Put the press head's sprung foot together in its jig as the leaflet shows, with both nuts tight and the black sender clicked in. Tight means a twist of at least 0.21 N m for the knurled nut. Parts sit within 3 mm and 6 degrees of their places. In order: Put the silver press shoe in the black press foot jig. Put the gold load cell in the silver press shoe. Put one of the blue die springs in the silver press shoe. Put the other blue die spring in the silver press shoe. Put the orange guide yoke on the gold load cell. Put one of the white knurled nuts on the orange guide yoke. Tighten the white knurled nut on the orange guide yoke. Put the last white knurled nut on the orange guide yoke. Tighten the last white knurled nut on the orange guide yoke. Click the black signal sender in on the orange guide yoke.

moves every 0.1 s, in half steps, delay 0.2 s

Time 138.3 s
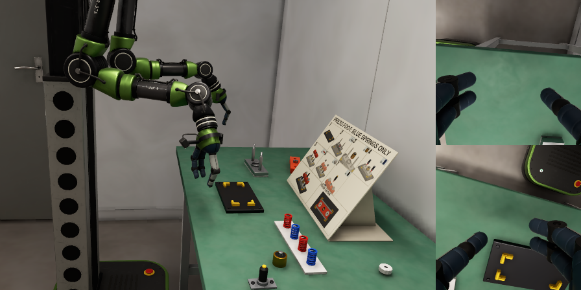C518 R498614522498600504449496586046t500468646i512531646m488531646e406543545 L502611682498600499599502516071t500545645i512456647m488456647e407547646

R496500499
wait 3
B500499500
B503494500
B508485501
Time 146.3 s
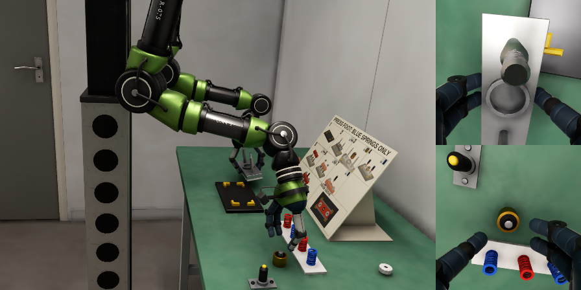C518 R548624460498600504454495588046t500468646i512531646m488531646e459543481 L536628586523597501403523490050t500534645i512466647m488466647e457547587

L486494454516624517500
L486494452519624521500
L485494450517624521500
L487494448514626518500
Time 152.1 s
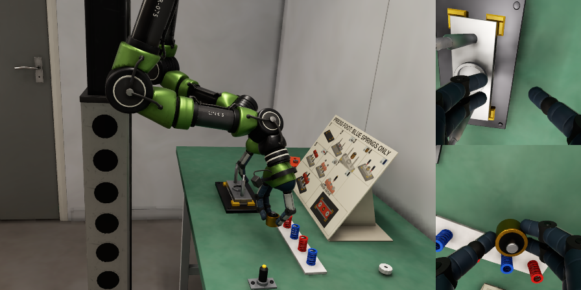C518 R544619482498600503434497575025t500480645i512521646m488522646e454541468 L541625557496600499597504522042t500530646i512470647m488470647e454546595

R465438644502452502500 L526502644502480498500t500494499i500506499m500506499
R464438647502452502500 L516502636502482498500t500500501i500502500m500502500
R465438646502452502500 L508502607502486498500t500496500i500503500m500503500
R465440642502452502500 L504502577502490500500t500502501i500499501m500499501
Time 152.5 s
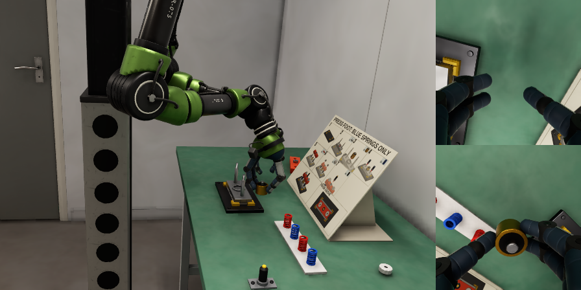C518 R538608506497600502415497552025t500480645i512521646m488522646e463542455 L551625581496600498594505534034t500525645i512474646m488474646e454547589

R469446633500454502500 L500500541i500499501m500500501
R470462621500458502500
R476502599500466502500
R480546580502474502500
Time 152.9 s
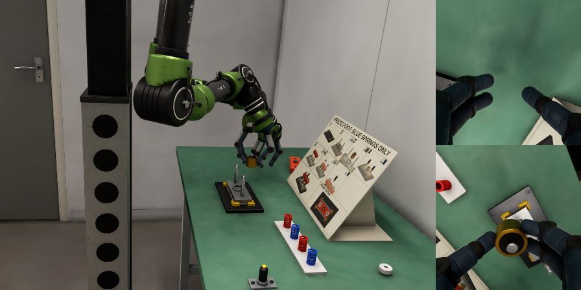C518 R532598531497600501403496526025t500480645i512521646m488522646e476545459 L552625596496600498591504541032t500525645i512475647m488475647e455547587

R485586563502480500500
R486604552502482500500
R490594539502486500500
R493570526502490502500
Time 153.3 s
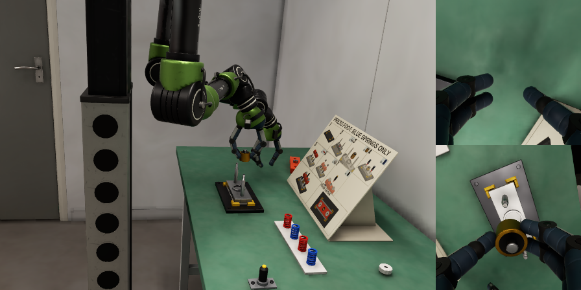C518 R529603547496600500400496508025t500480645i512521646m488522646e482547468 L552625597496600498591504541033t500525645i512475647m488476647e455547587

R495540513
hold
hold
hold
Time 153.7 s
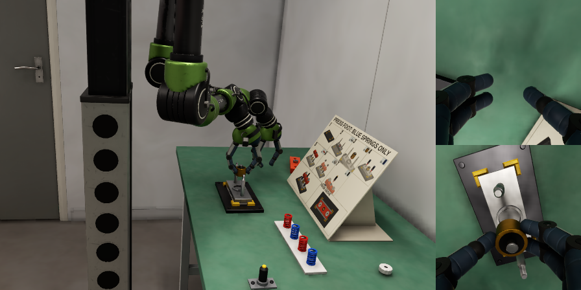C518 R527617553495600500400495501025t500480645i512521646m488522646e484547472 L552625597496600498591504541033t500525645i512475647m488476647e455547587

hold
hold
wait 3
R498516498t500513496i500488496m500486495
R498532498498500500500
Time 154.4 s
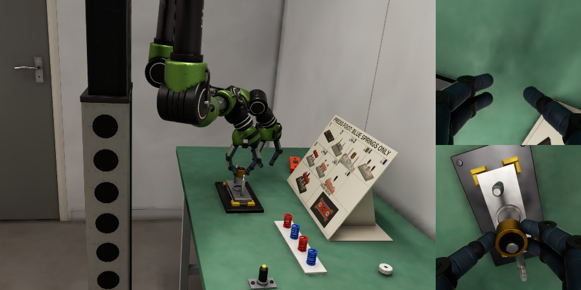C518 R527618553495600500400495501025t500480645i512521646m488522646e484547472 L552625597496600498591504541033t500525645i512475647m488476647e455547587

R500544498
R500544498
R500536498
R498526498500500500500
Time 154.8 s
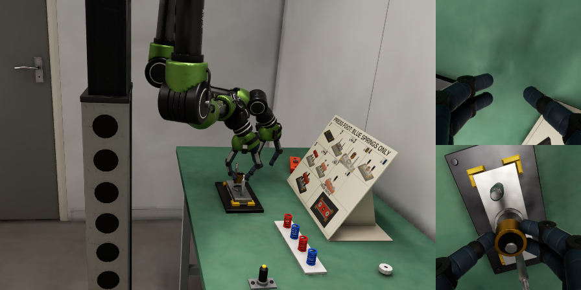C518 R527624553495600499400495501025t500479645i512521646m488522646e485547473 L552625597496600498591504541033t500525645i512475647m488476647e455547587

R498518498
R498514498t500511497i500492498m500490497
Rt500503499i500497499m500497499
R498510498t500499500i500501500m500501500
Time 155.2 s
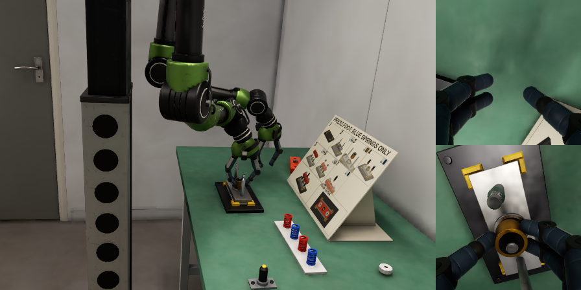C518 R527628553495600500400495501025t500480645i512521646m488522646e485547475 L552625597496600498591504541033t500525645i512475647m488476647e455547587

Rt500497500i500501500m500501500
Rt500496501i500502500m500502500
Rt500495501i500502500m500503500
Rt500494500i500503500m500503500
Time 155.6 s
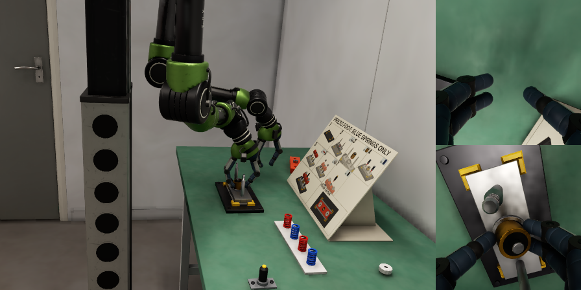C518 R527629553495600499400495501030t500477645i512524646m488525646e485548475 L552625597496600498591504541033t500525645i512475647m488476647e455547587

Rt500496500i500503500m500503500
Rm500501500
Rt500499500i500501500
Rm500499500
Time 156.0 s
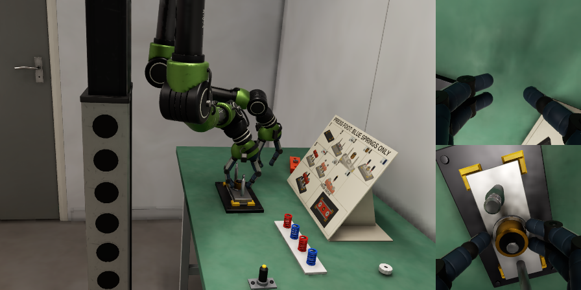C518 R527629553495600499400495501040t500472645i512528647m488529646e485547475 L552625597496600498591504541033t500525645i512475647m488476647e455547587

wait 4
R498500498
hold
hold
R498478498
R497456496
R500436490
R502434479t500503500i500496500m500496500 L499498494
R509452447i500497500m500498500 L501496477500504500500
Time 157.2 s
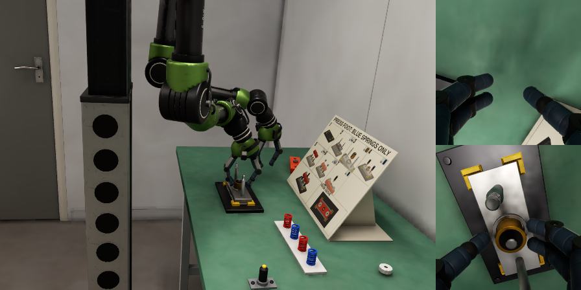C518 R527626552495600499400495501040t500471645i512528647m488528646e485547474 L552625597496600498591504541033t500525645i512475647m488476647e455547587

R513478416m500498500 L504496452500510500500
R510500381t500504499i500497499m500497499 L507496415500520500500
R497510362t500510497i500492498m500492498 L510494381500528500500
R466512360500500500500t500502500i500499500m500499500 L510494355500536500500
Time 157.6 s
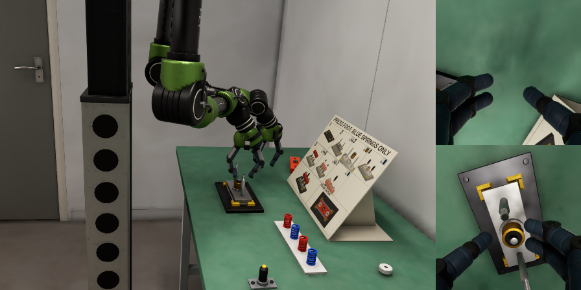C518 R528618545495600500400495501035t500474645i512525646m488526646e481547466 L553625593496600498592504539033t500525645i512475647m488476647e455547587

R434512371t500497501i500502501m500502501 L512492344498538500500
R408512393 L511492338498540500500
R398510415 L513492338498540502500
R412508441 L515494337498540502500
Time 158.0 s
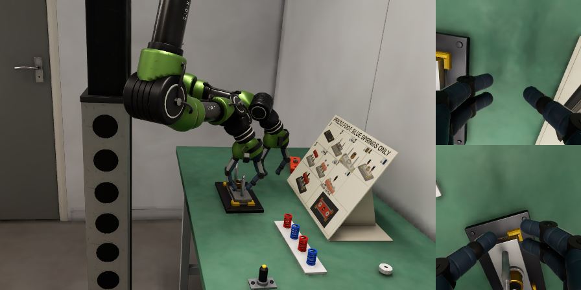C518 R524619521494600500400494501028t500478645i512523646m488523646e470541448 L555624570496600500598504520033t500525645i512475647m488476647e459547589

R436506460 L515494337496540503500
R465504481 L515494337496540501500
L515492339496540501500
R494500499 L513492340498540500500
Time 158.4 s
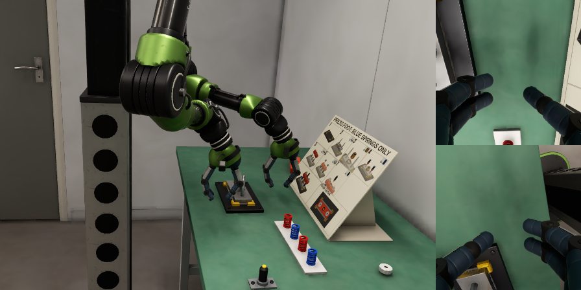C518 R509621508495600500400495501033t500475645i512524647m488524646e475534431 L558623542495600501600505496033t500525645i512475647m488476647e471547585

L513490340498538502500
L511492347498536502500
L511492359498534500500
L508494392498528500500
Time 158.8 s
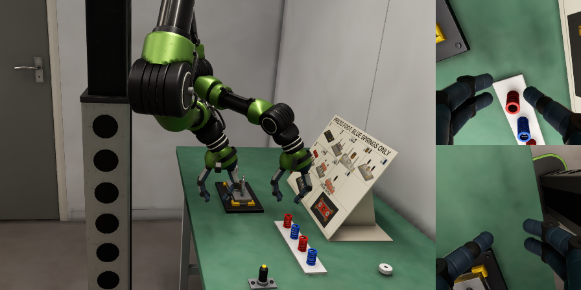C518 R507621507495600500400495501033t500475645i512524647m488525646e477533429 L561622513495600502596506472033t500525645i512475647m488476647e484545572

L507494425498520500500
L502496461
hold
hold
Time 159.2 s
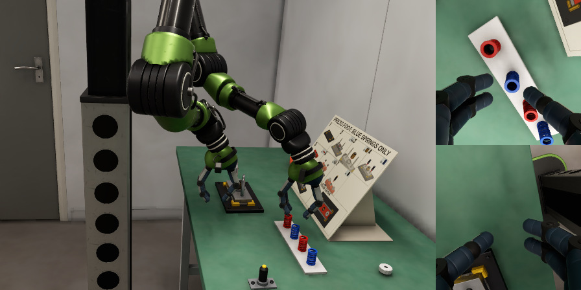C518 R507621507495600500400495501033t500475645i512524647m488525646e477533429 L563621492494600503589507455033t500525645i512475647m488476647e494539559

hold
hold
hold
hold
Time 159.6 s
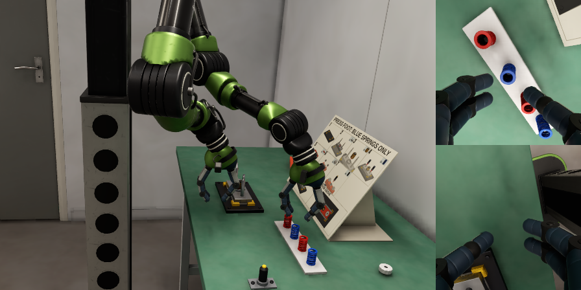C518 R507621507495600500400495501033t500475645i512524647m488525646e477533429 L563621490494600503588506454033t500525645i512475647m488476647e495538557

L498498502
R499498504 L499498504
hold
hold
hold
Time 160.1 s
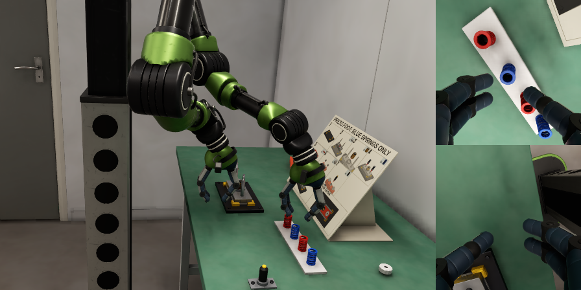C518 R507621507495600500400495501033t500475645i512524647m488525646e477533429 L563621490494600503588506454033t500525645i512475647m488476647e495538557

R498500500
hold
L496508501
L496524501
L496542503t500495500i500506500m500506500
L498554502502500498500
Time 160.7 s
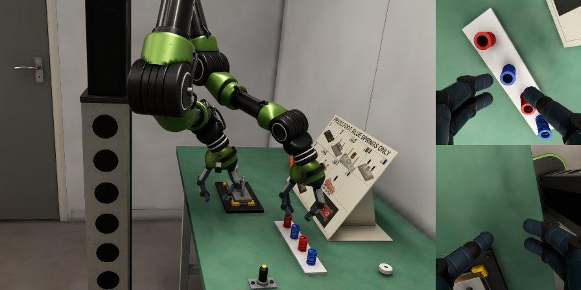C518 R507621508495600500400495501033t500475645i512524647m488525646e477533429 L563622490494600503588506454033t500525645i512475647m488476647e495538557

L498550502t500495500i500506500m500506500
L498536500t500495500i500506500m500506500
L496520501t500495500i500506500m500506500
Lt500495500i500506500m500506500
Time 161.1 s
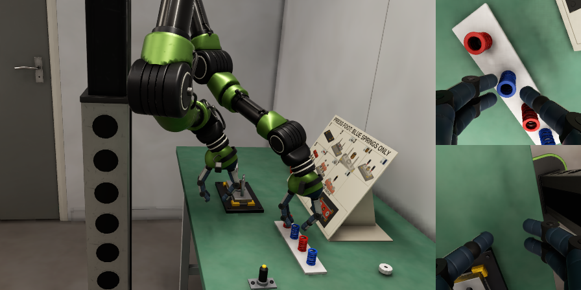C518 R507621508495600500400495501033t500475645i512524647m488525646e477533429 L563630490495600503588506454023t500521645i512480647m488481647e497536554

L496502503t500495500i500503500m500506500
Lt500497499i500504499m500503499
Lt500491496i500508496m500506497
Lt500485493i500513494m500510495
